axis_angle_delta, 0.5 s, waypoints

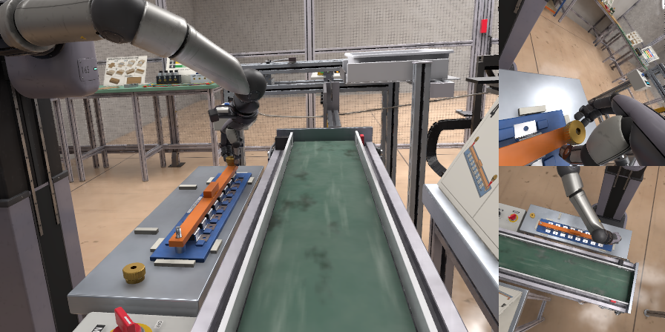R 452 3 889, 0 0 -100, -53 84 0, 37, tips 12 15 104, 20 64 105, 5 64 105, -8 33 55. Base. Camera 656 -964 1138, -16 95 -26, 99 15 -5

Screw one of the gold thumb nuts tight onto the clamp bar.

position: 0.0 0.0 0.0; rotation: 0.00 0.00 1.00 63.8; gripper: 3.6; thumb: 0.0 0.0 0.0; index: 0.0 0.0 0.0; middle: 0.0 0.0 0.0; ring: 0.0 0.0 0.1
base: 0.0 0.0 0.0
